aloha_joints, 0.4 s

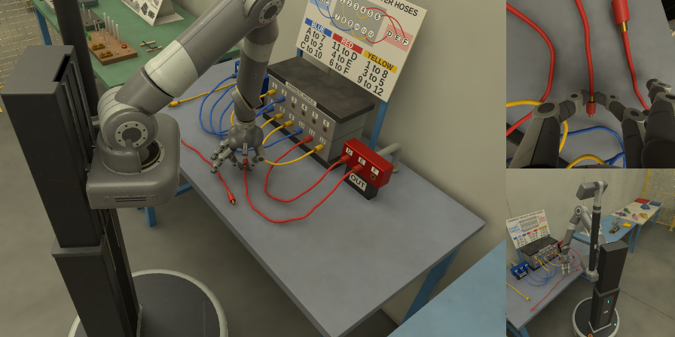R joints -14 46 29 128 -79 24 -71, 369 266 41, 4 3 -100, -99 16 -3, 4, tips 0 -13 175, 30 103 172, 0 14 176, -30 111 168. Torso joints 866. Base. Camera 228 -830 1026, 11 73 -67, 99 -10 5
[-0.247, 0.800, 0.498, 2.242, -1.374, 0.422, -1.246, 0.03, 0.000, -0.013, 0.175, 0.030, 0.103, 0.172, 0.000, 0.014, 0.176, -0.030, 0.111, 0.168, 0.866, 0.000, 0.000, 0.000]

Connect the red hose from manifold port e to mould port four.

[-0.076, 0.704, 0.735, 2.170, -1.050, 0.654, -1.497, 0.00, 0.000, 0.012, 0.162, 0.030, 0.098, 0.176, 0.000, -0.023, 0.155, -0.030, 0.099, 0.175, 0.866, 0.000, 0.000, 0.001]
